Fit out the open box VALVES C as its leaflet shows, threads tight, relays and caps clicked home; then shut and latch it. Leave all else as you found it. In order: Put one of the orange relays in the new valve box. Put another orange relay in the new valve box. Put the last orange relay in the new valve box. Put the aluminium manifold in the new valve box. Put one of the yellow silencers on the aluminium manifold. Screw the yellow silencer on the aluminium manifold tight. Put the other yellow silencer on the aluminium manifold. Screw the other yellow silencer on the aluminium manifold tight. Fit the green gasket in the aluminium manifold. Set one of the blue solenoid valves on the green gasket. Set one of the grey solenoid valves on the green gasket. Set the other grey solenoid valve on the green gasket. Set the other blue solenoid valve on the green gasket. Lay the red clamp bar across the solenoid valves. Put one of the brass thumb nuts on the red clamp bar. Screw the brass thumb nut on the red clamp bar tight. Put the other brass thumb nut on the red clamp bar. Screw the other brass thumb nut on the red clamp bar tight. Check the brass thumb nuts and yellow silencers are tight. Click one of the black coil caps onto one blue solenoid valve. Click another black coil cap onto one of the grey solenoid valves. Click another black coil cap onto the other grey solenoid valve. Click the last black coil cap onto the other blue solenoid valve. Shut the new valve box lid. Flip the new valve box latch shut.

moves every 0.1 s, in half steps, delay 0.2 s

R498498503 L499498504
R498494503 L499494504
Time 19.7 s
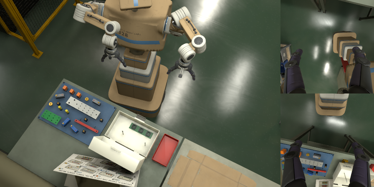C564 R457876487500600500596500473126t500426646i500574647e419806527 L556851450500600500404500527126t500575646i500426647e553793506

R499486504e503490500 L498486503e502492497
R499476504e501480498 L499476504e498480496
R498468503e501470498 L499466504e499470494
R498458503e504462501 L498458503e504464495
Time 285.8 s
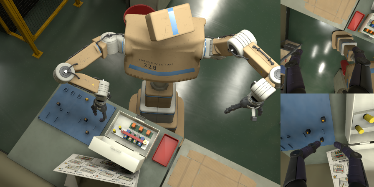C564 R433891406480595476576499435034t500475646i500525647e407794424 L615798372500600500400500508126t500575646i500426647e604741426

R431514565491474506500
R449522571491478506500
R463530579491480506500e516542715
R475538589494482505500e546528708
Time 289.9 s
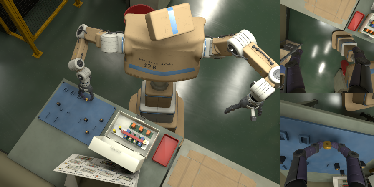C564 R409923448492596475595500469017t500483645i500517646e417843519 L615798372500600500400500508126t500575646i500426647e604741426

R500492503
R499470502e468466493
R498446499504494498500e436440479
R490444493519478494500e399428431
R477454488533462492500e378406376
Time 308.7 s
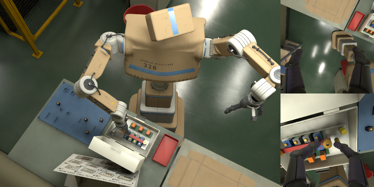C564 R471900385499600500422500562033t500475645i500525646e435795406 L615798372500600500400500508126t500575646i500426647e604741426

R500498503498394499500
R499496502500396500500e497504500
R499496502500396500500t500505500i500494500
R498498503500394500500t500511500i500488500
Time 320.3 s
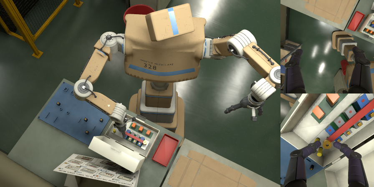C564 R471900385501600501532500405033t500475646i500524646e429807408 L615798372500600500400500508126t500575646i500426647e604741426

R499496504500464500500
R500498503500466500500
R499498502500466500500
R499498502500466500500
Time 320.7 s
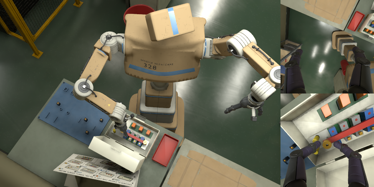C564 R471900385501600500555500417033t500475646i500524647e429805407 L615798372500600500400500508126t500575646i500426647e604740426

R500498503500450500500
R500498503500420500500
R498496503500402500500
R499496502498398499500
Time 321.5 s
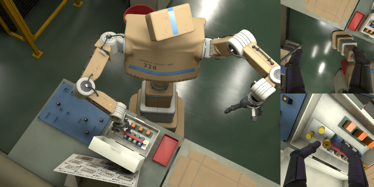C564 R471900385500600501598500517033t500475646i500524647e432800407 L615798372500600500400500508126t500575646i500426647e604741426

R498498503500394500500e512478497
R498498503498396499500e512488497
R500496503498396499500
R500498503500398500500e504504498
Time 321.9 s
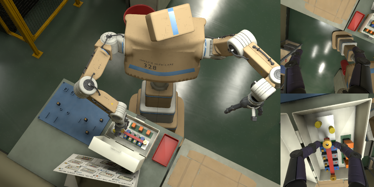C564 R471900385500600501555500583033t500475646i500524647e434796406 L615798372500600500400500508126t500575646i500426647e604741426

R499498502500394500500
R499498502500394500500e497504500
R500496503498392499500
R499498504498394499500e500498500
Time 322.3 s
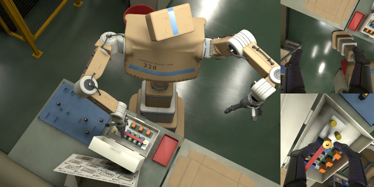C564 R471900385500600500480500598033t500475646i500524647e435795406 L615798372500600500400500508126t500575646i500426647e604741426

R499496502500396500500e501506498
R498498503500394500500
R499498504498396499500e500502500
R500498503498394499500
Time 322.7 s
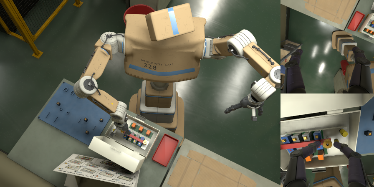C564 R471900385500600500416500554033t500475646i500524647e434795406 L615798372500600500400500508126t500575646i500426647e604740426

R499498502500392500500e497506500
R499496502500396500500
R500498503500396500500t500511500i500488500
R500496503498392499500
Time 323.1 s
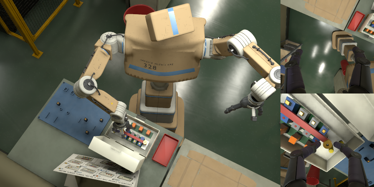C564 R471900385500600500403500477033t500475646i500524647e434795406 L615798372500600500400500508126t500575646i500426647e604741426

R499498502498420499500t500508500i500492500
R499498502500462500500t500505497i500488494
Rt500517491i500472485
Rt500526485i500461475
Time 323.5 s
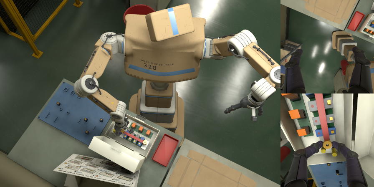C564 R471900385500600500438500422020t500482647i500518648e436793406 L615798372500600500400500508126t500575646i500426647e605741426

R500496503500500500500t500527485i500461475
R500496503500524500500t500529484i500459474
R500496503500566500500
R500496503500596500500
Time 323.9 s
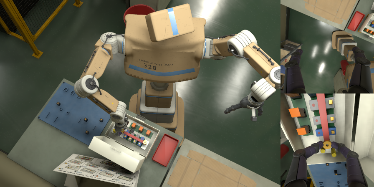C564 R471900385500600500437500422017t500483645i500516646e436793406 L615798372500600500400500508126t500575646i500426647e605741426

R500496503500604500500
R500496503500606500500
R500496503499604502500
R500496503499606502500
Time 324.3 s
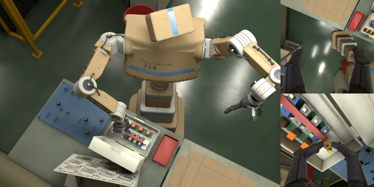C564 R471900385500600500402500481016t500484645i500516646e434796406 L615798372500600500400500508126t500575646i500426647e605741427

R500496503500606500500
R500496503500606500500
R500496503500604500500e497514500
R500496503500604500500
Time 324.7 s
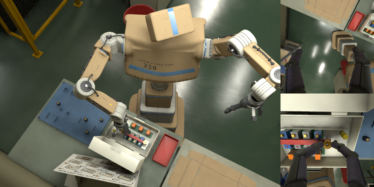C564 R471900385500600500419500558016t500484645i500516646e431801407 L615798372500600500400500508126t500575646i500426647e605741427

R500496503500604500500
R500496503500606500500
R500496503499606502500
R500496503499604502500e499512502
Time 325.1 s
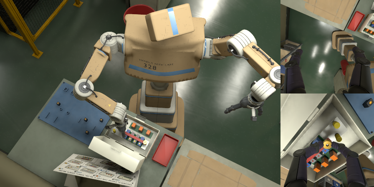C564 R471900385500600500485500599016t500484645i500516646e430805407 L615798372500600500400500508126t500575646i500426647e604741426

R500496503500604500500e505496496
R500496503500606500500
R502496501500604500500e504506498
R500496503500604500500e505494496
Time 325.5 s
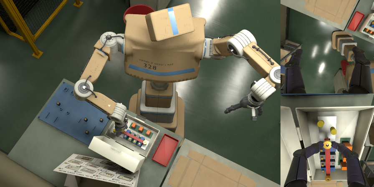C564 R471900385500600500561500579016t500484645i500516646e429807407 L615798372500600500400500508126t500575646i500426647e604741426

R500496503500606500500
R502494501500606500500e500502500
R502496501500606500500e504498498
R500496503500604500500
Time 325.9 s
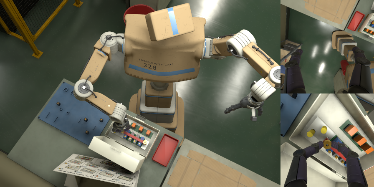C564 R471900385500600501599500512016t500483645i500516646e429807408 L615798372500600500400500508126t500575646i500426647e604740426

R500496503500604500500e501504498
R500496503500606500500e500496500
R500496503500606500500
R500496503500606500500e500500500
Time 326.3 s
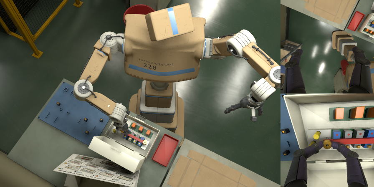C564 R471901385500600501578500437016t500483645i500516646e429807408 L615798372500600500400500508126t500575646i500426647e604740426

R500496503500606500500
R500496503500582500500t500515494i500477490e500502500
R500496503500540500500t500499500i500499500
R500496503500488500500t500498500i500502500
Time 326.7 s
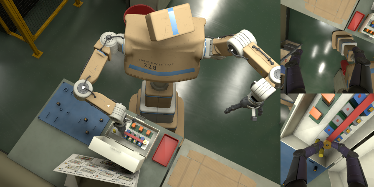C564 R471901385501600500511500401016t500484645i500516646e429808408 L615798372500600500400500508126t500575646i500426647e604741426

R500496503500434500500t500496500i500504500
R500496503500420500500t500496500i500504500
R499498502500440500500i500503500
R499498502500458500500i500503500
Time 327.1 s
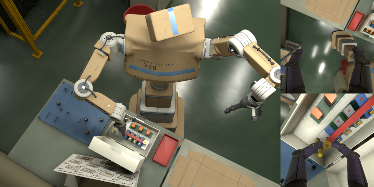C564 R471900385501600500532500405024t500480645i500520646e429807408 L615798372500600500400500508126t500575646i500426647e604741427

R498498503500464500500t500498500
R499498504500466500500i500502500e507488498
R500496503500466500500t500498501
R500496503500450500500
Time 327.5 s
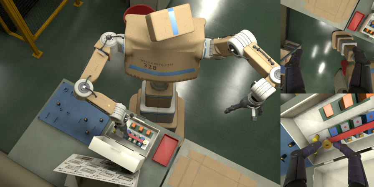C564 R471900385500600501561500421030t500477645i500523646e429806407 L615798372500600500400500508126t500575646i500426647e604741426

R499498502498422499500i500501500
R499498502498402499500
R499498502500396500500e512480494
R499498504500392500500
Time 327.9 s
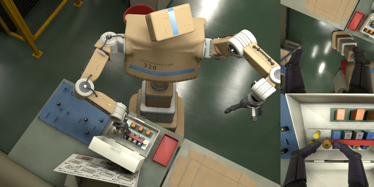C564 R471900385501600500591500458032t500475646i500524646e430803407 L615798372500600500400500508126t500575646i500426647e604741426

R500496503500396500500
R500496503500396500500
R499496502498394499500e515480496
R499498502498394499500
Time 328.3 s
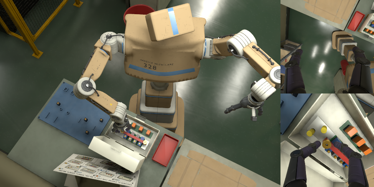C564 R471900385500600501593500536033t500475646i500524646e432799406 L615798372500600500400500508126t500575646i500426647e604741426

R499498502500394500500e507494498
R499498504500396500500
R499498504500394500500e507498498
R500496503498396499500e500502500
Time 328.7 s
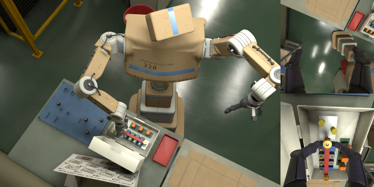C564 R471900385500600501538499592033t500475646i500524646e434796406 L615798372500600500400500508126t500575646i500426647e604741426

R500496503498394499500e500504500
R499498502500394500500e501504498
R499498502500394500500
R500498503498392499500e500502500
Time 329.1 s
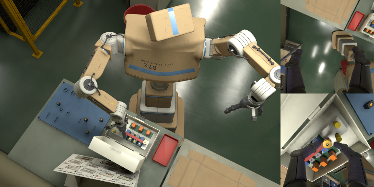C564 R471900385500600500461500592033t500475646i500524646e434796406 L615798372500600500400500508126t500575646i500426647e604741426

R499498504498396499500
R498498503500394500500e497506500
R499496502500396500500
R499498502500394500500e501504498
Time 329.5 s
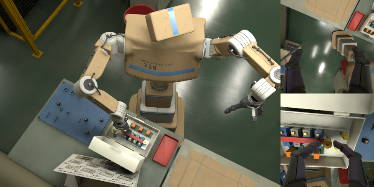C564 R471900385500600500407500536033t500475646i500524646e434795406 L615798372500600500400500508126t500575646i500426647e604741426

R499496502498394499500
R499498502498394499500t500512500i500489500
R500498503500396500500
R500498503500418500500t500508500i500492500
